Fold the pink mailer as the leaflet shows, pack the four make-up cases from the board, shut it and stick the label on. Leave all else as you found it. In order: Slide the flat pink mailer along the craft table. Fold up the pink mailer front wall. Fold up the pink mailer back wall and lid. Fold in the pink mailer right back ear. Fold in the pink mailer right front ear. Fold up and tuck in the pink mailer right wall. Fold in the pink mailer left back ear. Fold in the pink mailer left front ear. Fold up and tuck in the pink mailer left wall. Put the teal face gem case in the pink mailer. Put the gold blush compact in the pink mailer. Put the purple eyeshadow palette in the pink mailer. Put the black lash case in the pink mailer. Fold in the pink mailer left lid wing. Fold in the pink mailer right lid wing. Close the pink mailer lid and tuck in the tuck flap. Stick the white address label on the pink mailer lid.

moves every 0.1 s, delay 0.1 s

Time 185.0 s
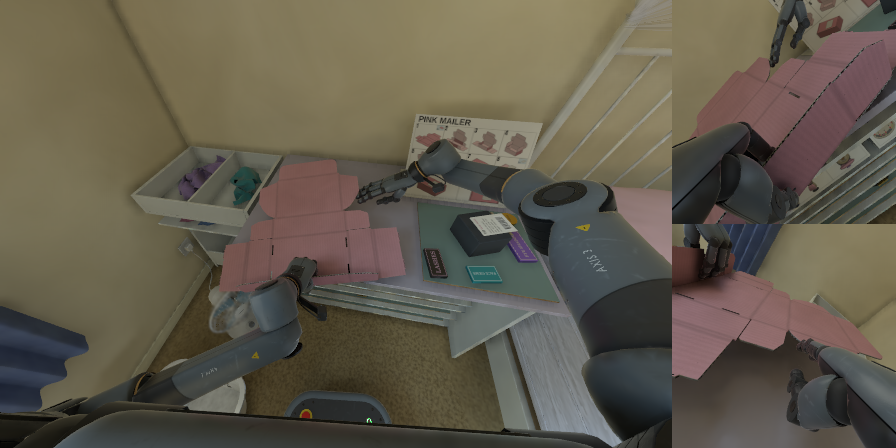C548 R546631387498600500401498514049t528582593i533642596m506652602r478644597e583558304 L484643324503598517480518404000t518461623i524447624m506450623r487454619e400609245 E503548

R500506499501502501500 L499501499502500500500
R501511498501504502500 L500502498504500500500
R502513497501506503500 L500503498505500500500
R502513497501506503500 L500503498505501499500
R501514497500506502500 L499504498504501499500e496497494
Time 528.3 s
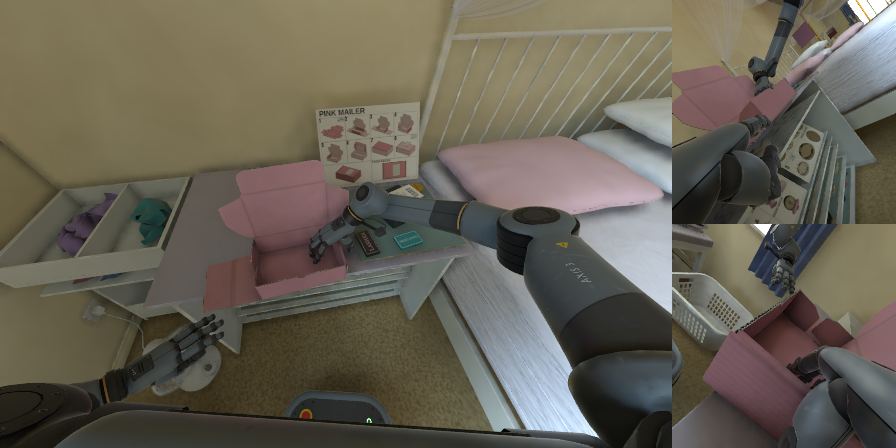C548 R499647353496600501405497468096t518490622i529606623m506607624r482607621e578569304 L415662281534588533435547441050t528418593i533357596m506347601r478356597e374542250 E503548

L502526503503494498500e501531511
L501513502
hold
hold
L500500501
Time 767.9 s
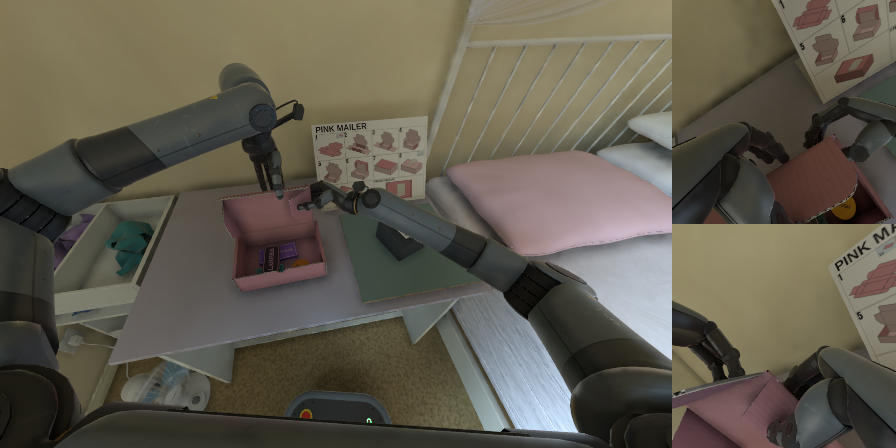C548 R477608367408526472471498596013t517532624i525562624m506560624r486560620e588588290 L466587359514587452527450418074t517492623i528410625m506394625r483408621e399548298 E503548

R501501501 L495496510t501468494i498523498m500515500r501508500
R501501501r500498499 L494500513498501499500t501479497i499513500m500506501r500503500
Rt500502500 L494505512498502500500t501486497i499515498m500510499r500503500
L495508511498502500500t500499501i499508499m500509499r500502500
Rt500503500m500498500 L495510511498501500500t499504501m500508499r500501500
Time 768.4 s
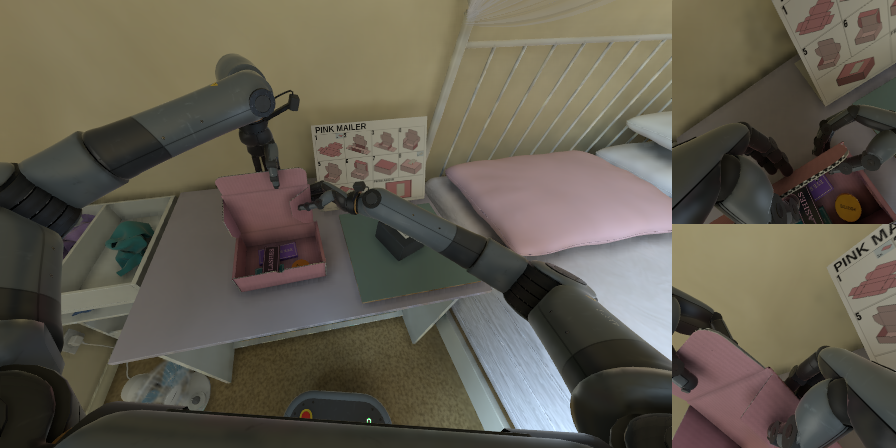C548 R477609368407526472471498596015t517531624i525562624m506563625r486561621e588588290 L464586364513585449525448418027t518466620i526431624m506413625r484415621e402548301 E503548

R500501500i500498501r500497499 L494510511t499504502m500504500r500501500
L496507507499500500500t499514502i501492501m500507500r501507500
L498503503t499520501i501486501m500501500r500503500
Ri500497499m500498499 Lt500526500i502482501m500493500r500495500
Rm500498499r500498500 Lt500525498i501485500m500489500r499490500
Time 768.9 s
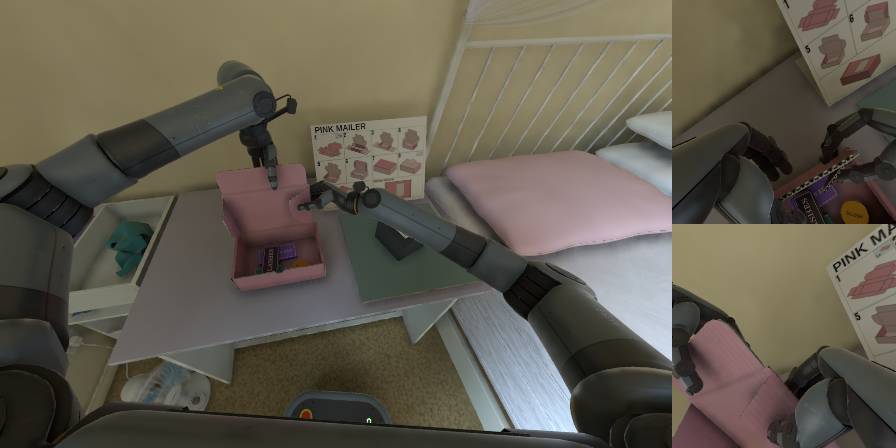C548 R477609368407526472471498596014t517532624i525562626m506562625r486561621e588588290 L462589368513584448524446419047t517485623i526423625m506421624r484420621e403549302 E503548

Rt500503499m500498499 Lt500519498i501491500
Rr500499500
Lt500503500
R500500500 Lt500498501
Rt500503499i500497499 Lt500499501i500502500m500502500r500501500
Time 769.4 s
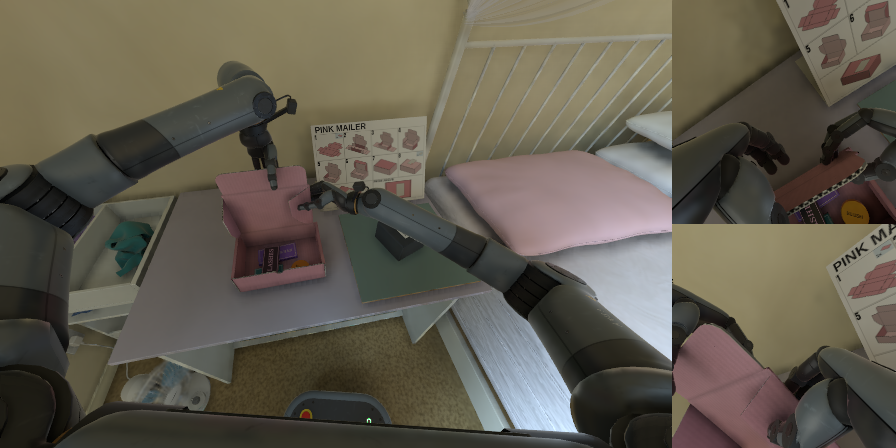C548 R477609368408526472471498596012t517532624i525561625m506561625r486560621e588588290 L462589368513584448524446419080t517508622i527411625m506411624r484411621e403549302 E503548

Rt501508498i500495498m500498499 L506496496502501500500t500495501i499507500m500507500r501507500e498495499
Rt501513496i499492497m500496498 L514490490504501501500t500493501i500501500m500501500r501506500
Rt501516495i499491497r500498499 L520484490507502502500t501480502i500506500m500503500r500505500
Rm500497499 L523481493510502502500t501466499i499514499m500507499r500504500
Rt501511496r500499500 L523481495511503502500t503456493i498523497m500513498
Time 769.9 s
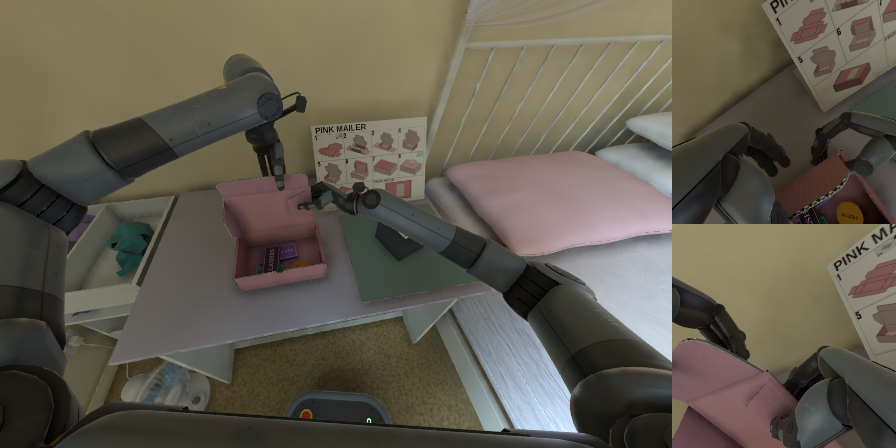C548 R477609368408526472471498596004t517538622i524557624m506559623r486559620e588588290 L468585365510588454523453415060t517493624i527417625m506415624r484417621e403548302 E503548

L520483495511503502500t500506499i500500501m500502500r500503500
Rm500497499 L513489489511502502500t499512501i501494501m500501501r500504500
Rr500498500 L507495482511502502500t498518502i501490501m500498501r500501500
L504501480510502502500t499504501m500500501
L503504482509502502500t500501500
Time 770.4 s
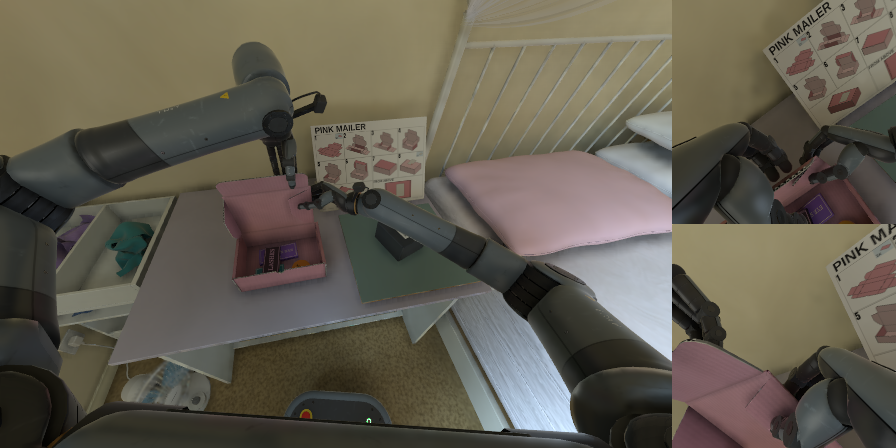C548 R477609368408526472471498596004t517538622i524557624m506558623r486559621e588588290 L476579359505596474520474406046t517485623i526422625m506422624r485422621e402545300 E503548

L503507485508502502500
L503509486508502502500
Rt502512496r500497499 L503510486505501502500
L502511488
Rt503512496i500496499 L502511490500500500500
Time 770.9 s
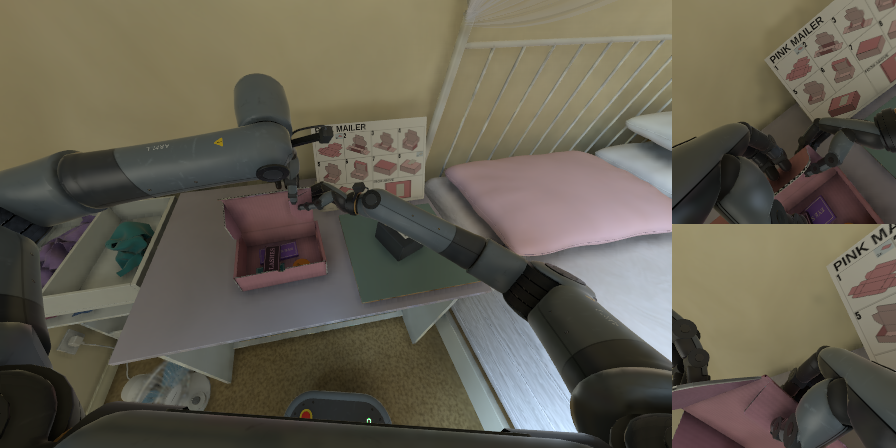C548 R477609367408526472471498596004t516536623i524555623m506558623r486559621e588588290 L477583351501599487519487403048t517485623i526421625m506420625r485421621e397547297 E503548

Ri500497499 L501511492
L501508494e498499498
Lm500502499
Rt504514496i500498500
Rr500495498 Lm500503499
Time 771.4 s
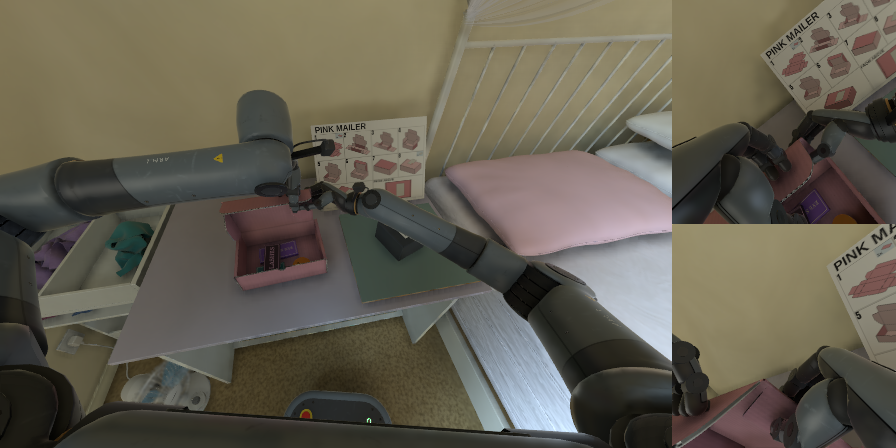C548 R477609367408526472471498596004t516536623i524555623m506558623r486560621e588588290 L478586349501599488518488402047t517485623i526421625m506421624r485421621e396547295 E503548

Li500501500m500502500
Ri500498499 Lm500500501
Li500502500
L502505498500499500500m500499501
L504509496502498501500
Rt505513495 L505512496503498501500
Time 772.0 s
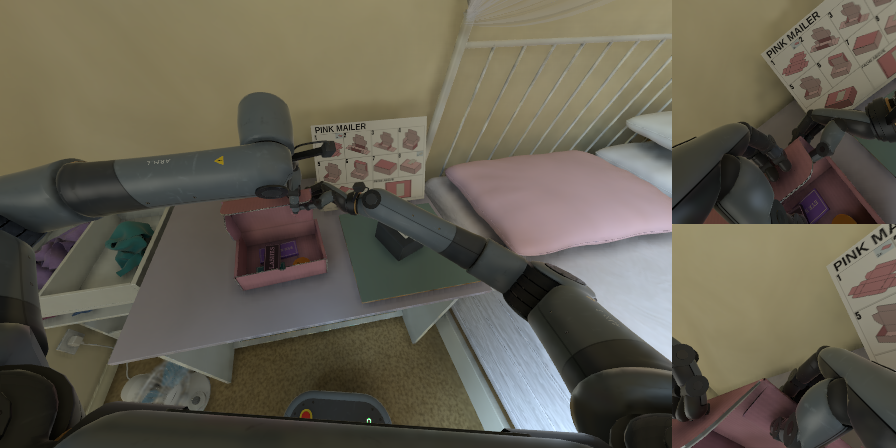C548 R477609367408526472471498596004t516536623i524555623m506558623r486560621e588588290 L478586348501599489520489403047t517485623i526421625m506422624r485421621e396547296 E503548

Ri500499499 L504513497503498501500m500499500
L502513497502497501500i500501500
Ri500499500 L502513498502497500500
L501514499502498500500
L501513499501499501500m500501500
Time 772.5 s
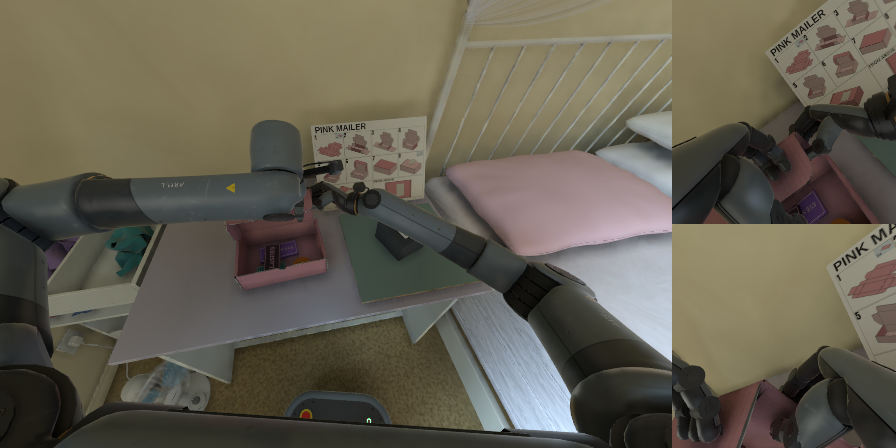C548 R477609367408526472471498596005t516535623i524555623m506558623r486560621e588588290 L479592347500600496524496403047t517485623i526422624m506421625r485421621e397550297 E503548

L500512500
L499510502
Rt505513496 L499507502
Li500498500
Rr500494497 Lm500499500
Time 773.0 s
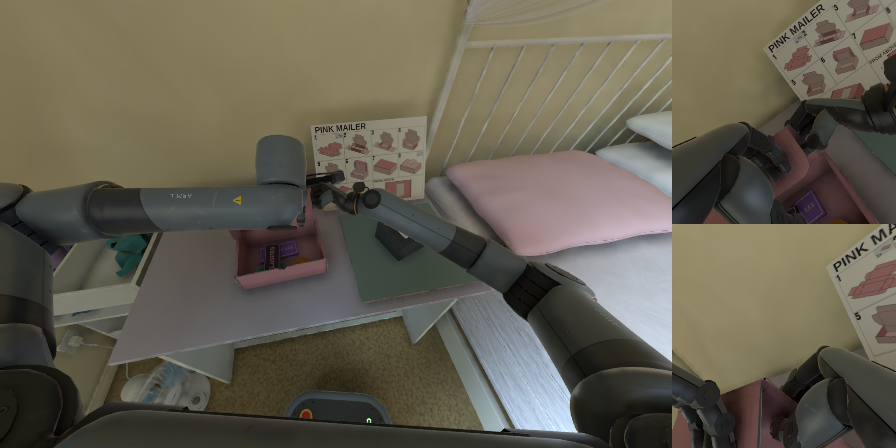C548 R477609368408526472471498596004t516536623i524555624m506558623r486560621e588588290 L480595347499600497525497403045t517485623i526424624m506422624r485421621e397552297 E503548

hold
Li500497501
Rr500495498
hold
hold
Rt505512496
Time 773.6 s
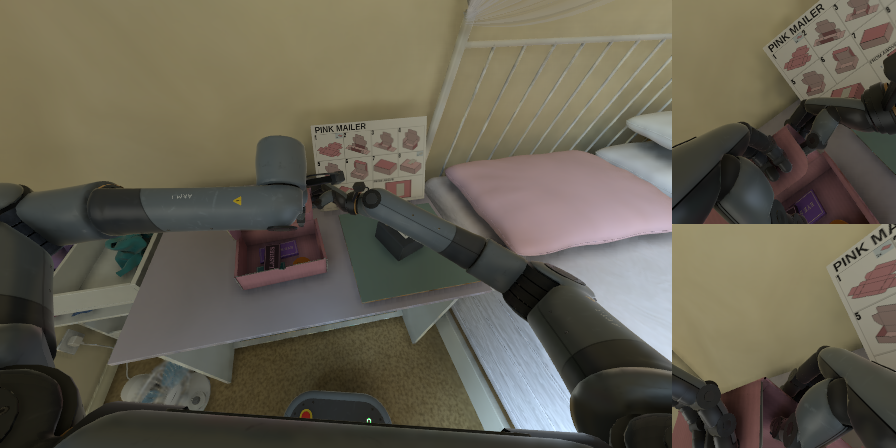C548 R477609368408526472471498596004t516536623i524556624m506559623r486561621e588588290 L480596347499600497525497403047t517485623i526422625m506422624r485421621e397552297 E503548

Li500497500
Rm500496498
hold
Rt505513496
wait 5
L499493501
L499485502
L499481502
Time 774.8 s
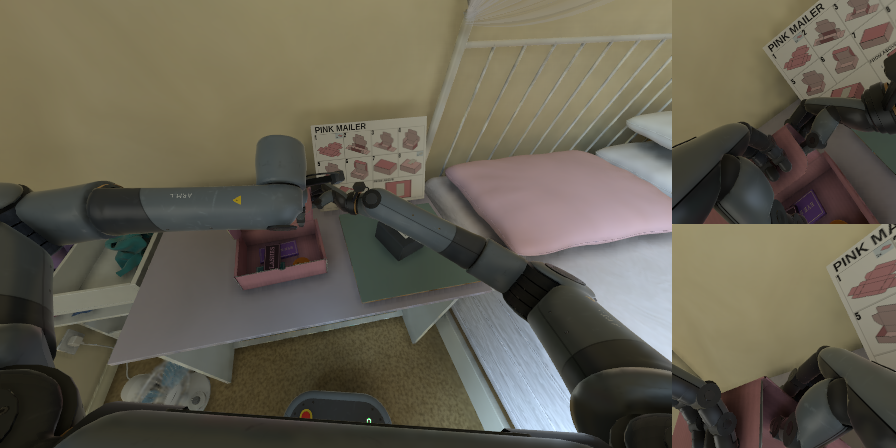C548 R477609368407526472471498596004t517537623i524556624m506558623r486560621e588588290 L479595347499600496525497403047t517485623i526422625m506422624r485421621e397552297 E503548

Rt504511496i500496498m500495498 L498481502
L497480503499500500500
L497481504498500499500
L496482506498500499500i500500499e500489499
L494483508497500499500i500502500
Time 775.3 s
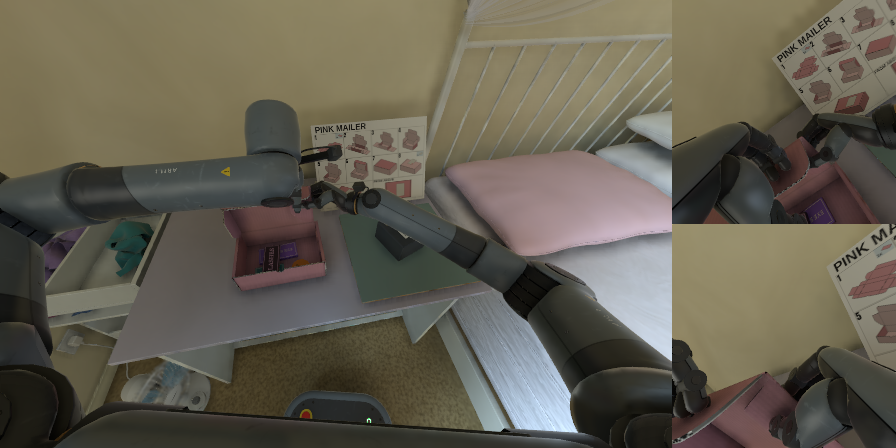C548 R477609367408526472471498596004t518537623i524557624m506558623r486559620e588588290 L478584349500600495525495403048t517485623i527420625m506421624r485421621e397548297 E503548

L492485510496500499500
L491487511496500499500
L494492507
hold
hold
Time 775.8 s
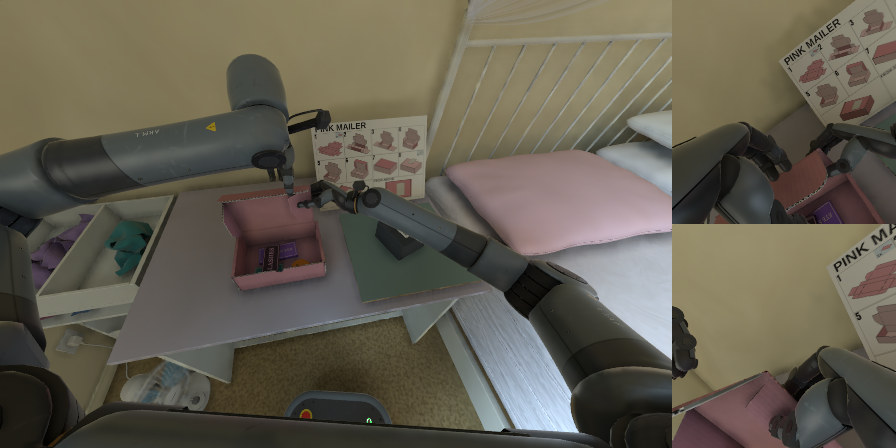C548 R477608368408526472471498596004t518537623i524557624m506558623r486558620e588588290 L475577353502599489525489404047t517485623i526422625m506421624r485421621e397543296 E503548

hold
Rt502511496i500496499 L496500505498500500500t500506500i501494500m500494500r500495500
L493499510495500499500t500511500i501489500m500489500r499489500
L492498512494501498500
L492499512494501498500
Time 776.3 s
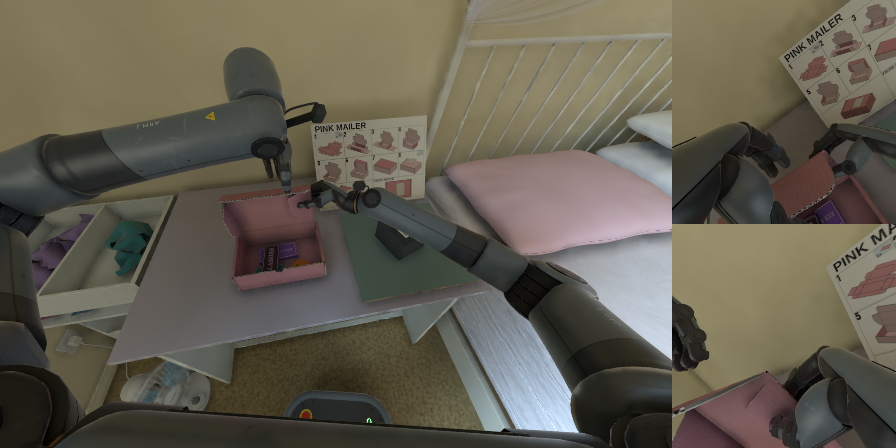C548 R477608368408526472471498596004t518537623i524557624m506558623r486558620e588588290 L473576356502599485525484404062t517492623i527414625m506414624r484413622e397543296 E503548

L491501512493500498500
L491502511492500498500
L491503511491500498500
L492505511491500498500
L492507510490500498500
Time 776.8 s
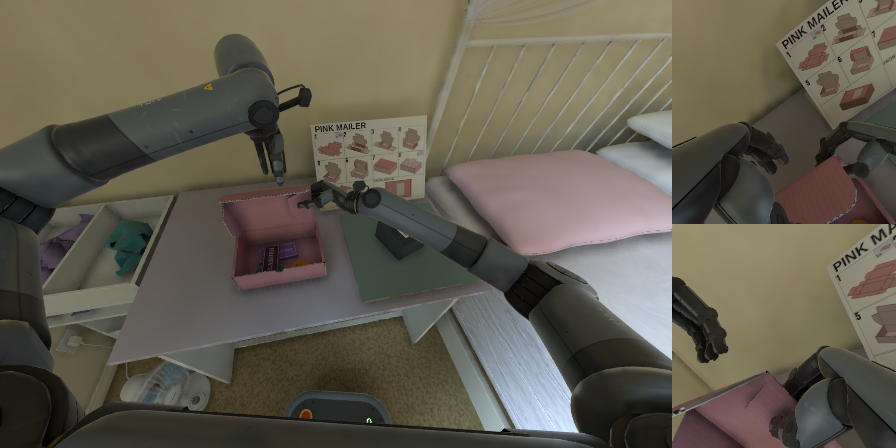C548 R477608368408526472471498596004t518537623i524557624m506558623r486558620e588588290 L468577362506595470523469408068t517496623i527411625m506411624r484410621e399544298 E503548

L492510508490500497500
L492511507489501497500
L493511506490501497500
L496507504494500498500
hold
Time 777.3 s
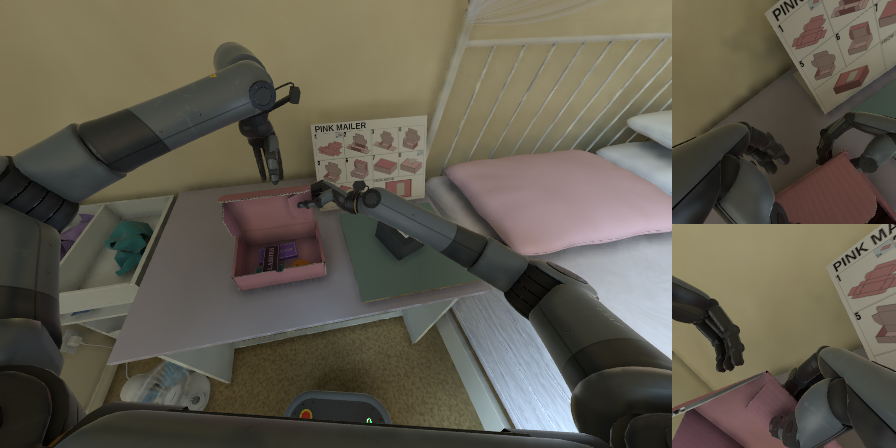C548 R477608368408526472471498596004t518537623i524557624m506558623r486558620e588588290 L465582366510587452520451415068t517496623i527411625m506411624r484410621e402546301 E503548

Rt501511497m500495498
hold
L500501501
L499509505497501500500
L498517509494501499500
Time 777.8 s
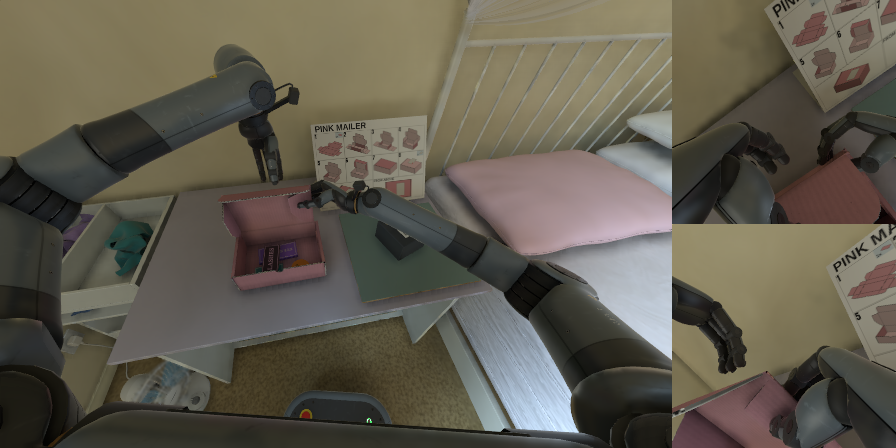C548 R477608368408526472471498596004t517537623i524557624m506558623r486558620e588588290 L464583366511587451520450416068t517496623i527411625m506411624r484410621e402546301 E503548

L499518505493501499500
R500500500 L501514499494501499500
L501509496
L501506495e497499498
L501506495500500500500
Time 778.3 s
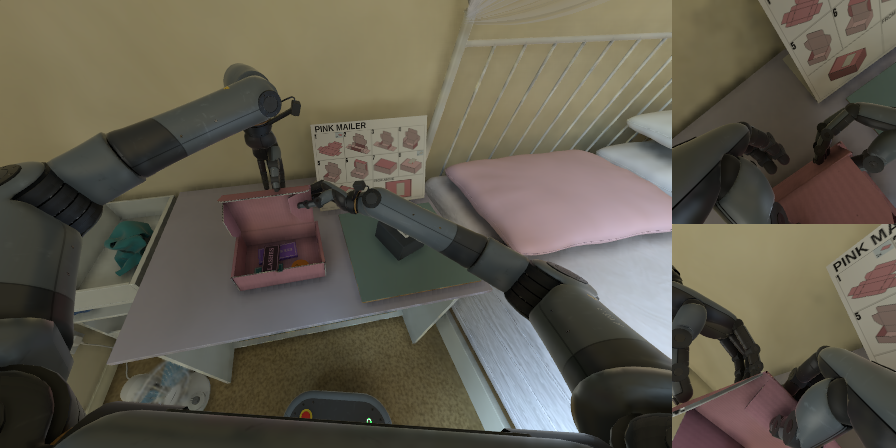C548 R477608367408526472471498596003t517537623i524557624m506558623r486558620e588588290 L464591367511582443518442420068t517496623i527411625m506411624r484410621e406550303 E503548

L501506495
L501507494
Rt502512496i500496499 L501506495
L501506496
L501507497
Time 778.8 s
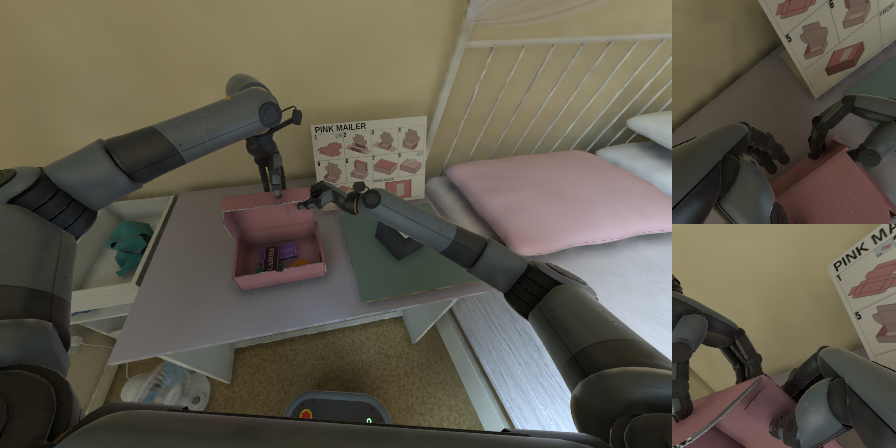C548 R477609367408526472471498596004t517537623i524556624m506557623r486558620e588588290 L465594364511582443518442420068t517496623i527411625m506411624r484410621e404550302 E503548

L500505498
hold
Rt502512496
Ri500498499 Lt500500501
Rr500498499
